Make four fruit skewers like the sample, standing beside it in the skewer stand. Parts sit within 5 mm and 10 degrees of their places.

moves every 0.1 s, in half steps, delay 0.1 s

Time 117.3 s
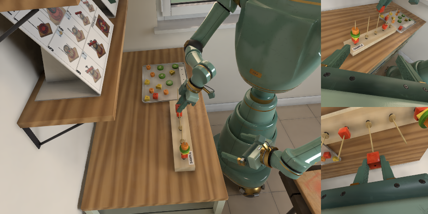C546 R507694431454589499503500400027e530661502 L556690378440545566574500568110e652660377

R500506500
R500506500
R500508502
R502510501
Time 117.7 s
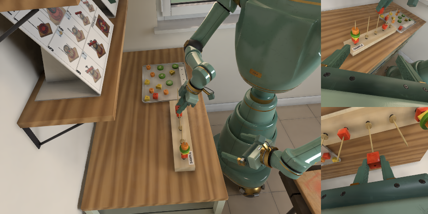C546 R507696431454589499503500400027e530661502 L556690378440545566574500568110e652660377

R502512501
R502510501
R500510502
R502510501
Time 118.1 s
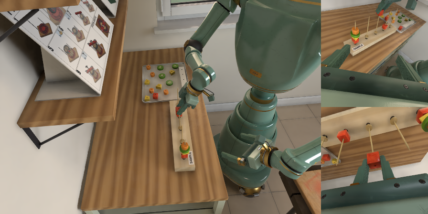C546 R507698431454589499503500400027e530662503 L556690378440545566574500568110e652660377

R502510501
R503510503
R503510503
R505510503
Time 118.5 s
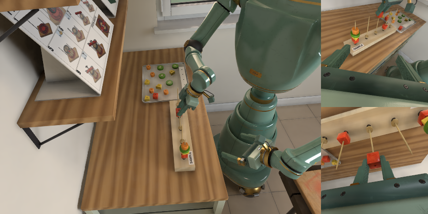C546 R508700431454589499503500400027e530662504 L556690378440545566574500568110e652660377

R505510503
R504510501
R502510501
R502510501
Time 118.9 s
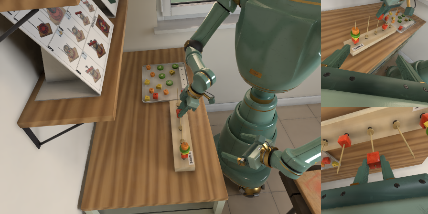C546 R508703432454589499503500400027e531663504 L556690378440545566574500568110e652660377

R500510502
R500512502
R500512502
R500510502
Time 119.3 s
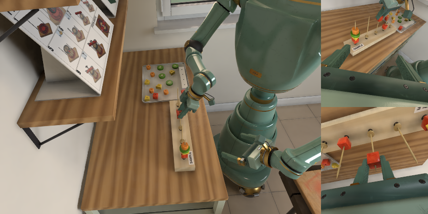C546 R509705432454589499503500400027e531663505 L556690378440545566574500568110e652660377

R500510502
R500512500
R500510500
R502508500
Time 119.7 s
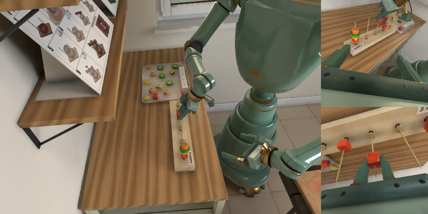C546 R508708432454589499503500400027e531663505 L556690378440545566574500568110e652660377

R502510501
R502510501
R500510502
R500512502
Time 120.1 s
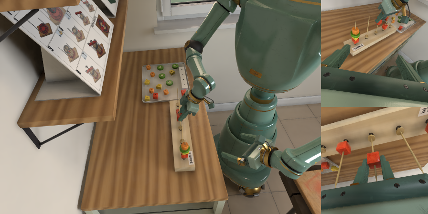C546 R509710432454589499503500400027e531663505 L556690378440545566574500568110e652660377

R500512500
R502510500
R502508500
R502510501
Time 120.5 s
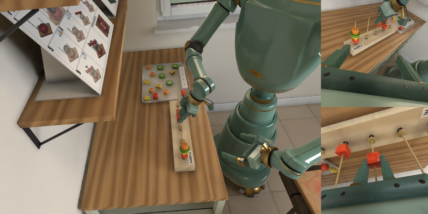C546 R509713432454589499503500400027e531664505 L556690378440545566574500568110e652660377

R500510502
R500510502
R500510500
R502510500
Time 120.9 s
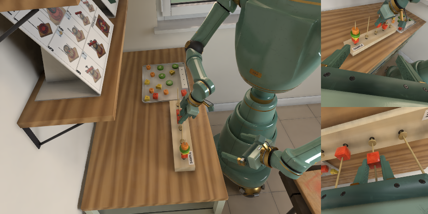C546 R509715432454589499503500400027e532664505 L556690378440545566574500568110e652660377

R502510500
R500512502
R500510502
R500510500
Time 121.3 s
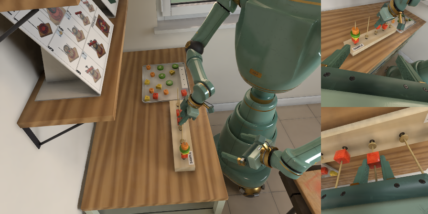C546 R509718432454589499503500400027e532664505 L556690378440545566574500568110e652660377

R500510500
R500510500
R500510502
R500510500
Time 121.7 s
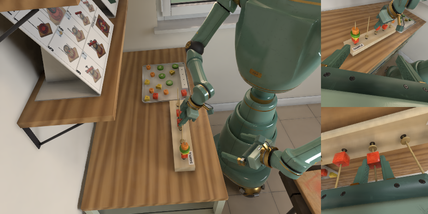C546 R509720432454589499503500400027e532664505 L556690378440545566574500568110e652660377

R500510500
R500510500
R498510500
R499508502
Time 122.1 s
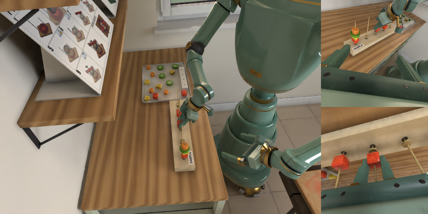C546 R509723432454589499503500400027e533664505 L556690378440545566574500568110e652660377

R500506500
R500506500
R502504500
R502504501
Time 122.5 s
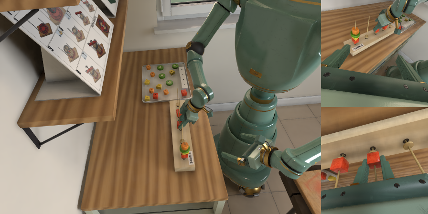C546 R509725432454589499503500400027e533664504 L556690378440545566574500568110e652660377

hold
hold
hold
R500500500500500500514
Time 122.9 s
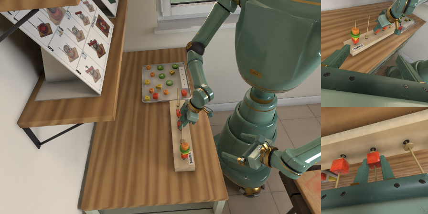C546 R509725432454589499503500400027e533665504 L556690378440545566574500568110e652660377

R500500500500500500513
hold
hold
R502492501
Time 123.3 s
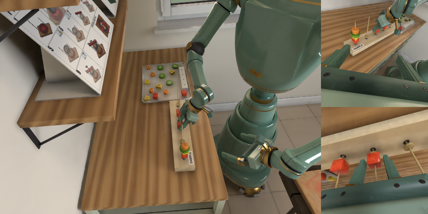C546 R509725432454589499503500400041e533665504 L556690378440545566574500568110e652660377

R509476502
R515462501
R516452500
R515442501
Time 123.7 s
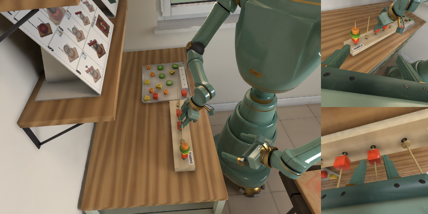C546 R510721432454589498504500400040e533665505 L556690378440545566574500568110e652660377

R511432501
R506426501
R502426500
R500432500
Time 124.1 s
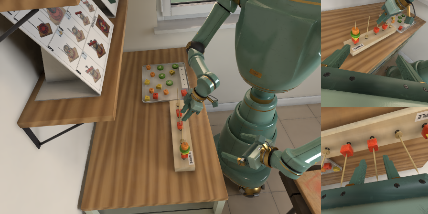C546 R513707432454589498504500400040e533665505 L556690378440545566574500568110e652660377

R502440500
R502456501
R502478501
hold
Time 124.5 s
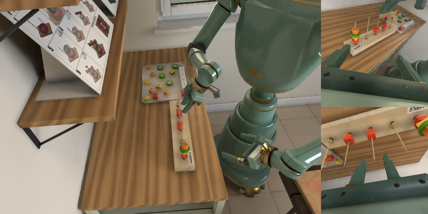C546 R513694432454589498504500400040e535665503 L556690378440545566574500568110e652660377

hold
R489498513500502502497
R476498529500502500497
R467498541500504500500
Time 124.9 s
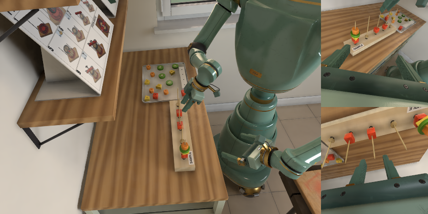C546 R512693433453588499503500400037e535665503 L556690378440545566574500568110e652660377

R459500551500506500500
R449500562500506500500
R443500570502506500500
R440498575502506500503
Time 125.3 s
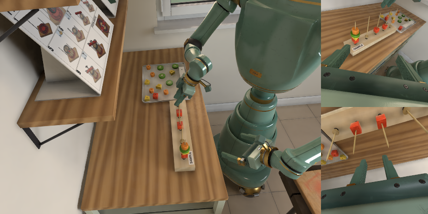C546 R503693444454589500499500400037e530665513 L556690378440545566574500568110e652660377

R442496574500506500500
R442500574500508500500
R445508576500508500497
R451522578500508500500
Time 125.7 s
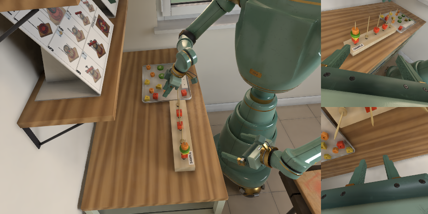C546 R491693460454589503495500400040e524661528 L556690378440545566574500568110e652660377

R461534576500508500497
R469544576500508502500
R479552575500508500500
R483554574500508500500
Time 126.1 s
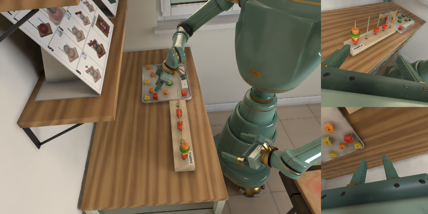C546 R481700476454589506489500401037e523656543 L556690378440545566574500568110e652660377

R481556573500510500500
R482560568500510500503
R485562564500508500500
R491564548500504500496
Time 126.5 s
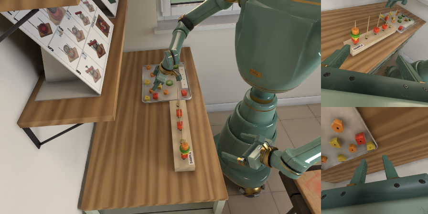C546 R477713492455589509482500402040e526654554 L556690378440545566574500568110e652660377

R497562530
R500554516
R500540510
R501522504
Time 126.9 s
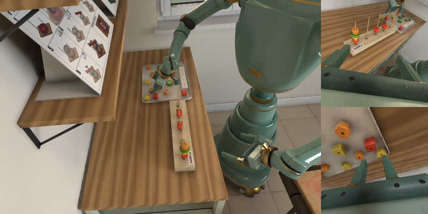C546 R476726499455589510480501402036e528655557 L556690378440545566574500568110e652660377

R500508502
hold
hold
R502508500500500502503
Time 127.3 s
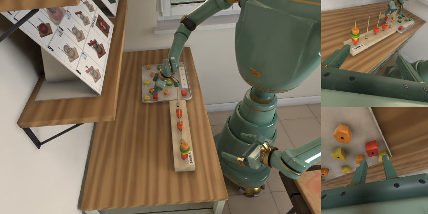C546 R476729500455589510480501402036e529656556 L556690378440545566574500568110e652660377

R504518501
R504524501500500500497
R504524499
R502522500
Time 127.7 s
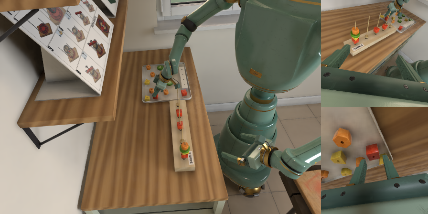C546 R476733500454588510480501402034e530657555 L556690378440545566574500568110e652660377

R500520502
R500512502
hold
R502500500
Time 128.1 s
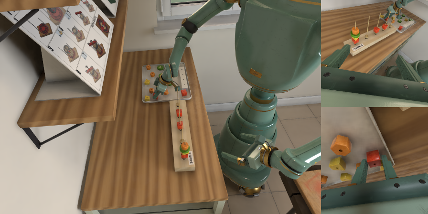C546 R476737500455589510480501402034e530658554 L556690378440545566574500568110e652660377

R502500500500500500497
hold
hold
R500498500500500500497
hold
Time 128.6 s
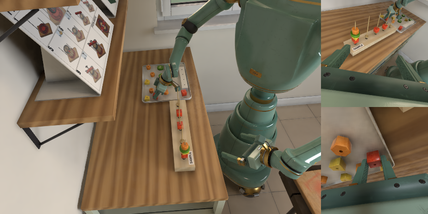C546 R477737500455589510480501402031e530658554 L556690378440545566574500568110e652660377

R500498500500500500497
hold
R500500500500500500497
R500500500500500500497
R500500500500500500497
R500500500500500500497
R500500502500500500497
R502500501500500500497
R502500500500500500497
R500500500500500500497
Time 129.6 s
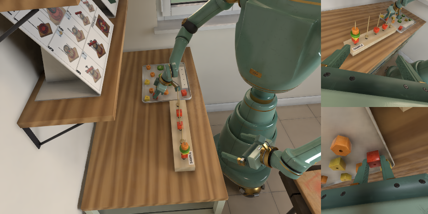C546 R477737500455588510480501402027e530658554 L556690378440545566574500568110e652660377

R500496500500500500497
R500480500500500500497
R500462500500500500497
R502448500500500500497
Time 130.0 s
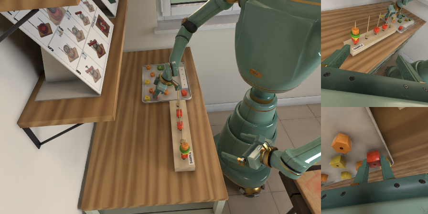C546 R476734500455589510480501402027e530658554 L556690378440545566574500568110e652660377

R502436493500498500497
R507426480500496500497
R512420466500494500497
R516418457500492500497
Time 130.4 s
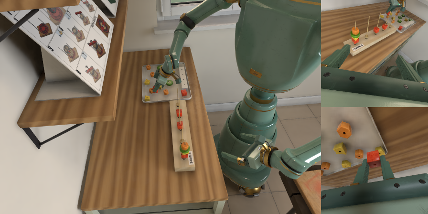C546 R478720497454589509482501402027e528654558 L556690378440545566574500568110e652660377

R519420452500492500497
R522422447500492500497
R523428443500492500497
R522438431500492500500
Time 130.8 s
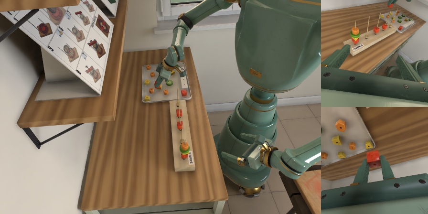C546 R482703486454588506488500401027e525652555 L556690378440545566574500568110e652660377

R523450418500492500500
R523466410500494500500
R525480409500494500500
R527488411500494500500
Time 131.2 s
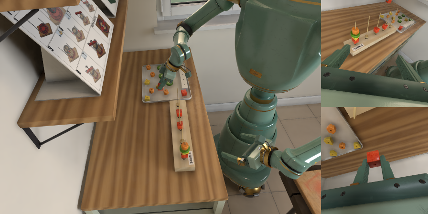C546 R487694469454589504493501400027e522656540 L556690378440545566574500568110e652660377

R529490410500494500500
R531492408500494500500
R530492406498494500500
R530490404498494500500
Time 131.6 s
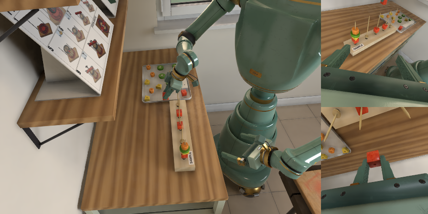C546 R493692449454589502498501400027e524660521 L556690378440545566574500568110e652660377

R528488406498494500500
R526492407498494500500
R525498409
R523500416498496500500
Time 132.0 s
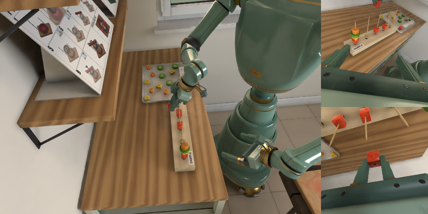C546 R499690428454589500502501400027e527658501 L556690378440545566574500568110e652660377

R519498427
R514498441
R510500456
R507500478500498500500
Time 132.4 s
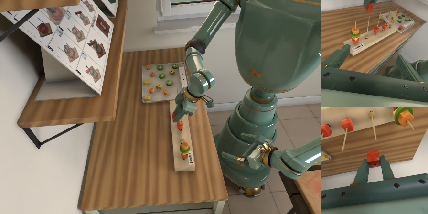C546 R503690414454589499503501400027e530653487 L556690378440545566574500568110e652660377

R502500493
hold
hold
R500500502
R504500501500500500497
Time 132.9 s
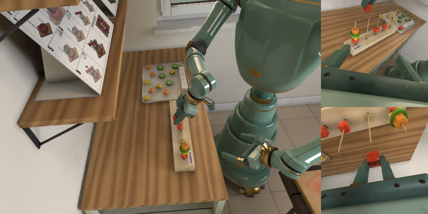C546 R504690412454589499504501400027e531652484 L556690378440545566574500568110e652660377

R511500501500500500497
R513500501500500500497
R513500501
R512500499
